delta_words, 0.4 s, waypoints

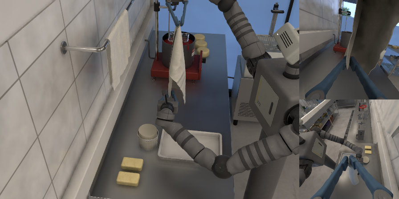R 128 580 1356, 9 65 -76, -99 0 -11, 2. L 97 970 1346, 16 11 98, 99 0 -16, 2. Camera 1168, -1 60 80, 100 2 0

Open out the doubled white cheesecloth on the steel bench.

R right 0 close 2 L right 0 tipnear 1 cw 1 close 2
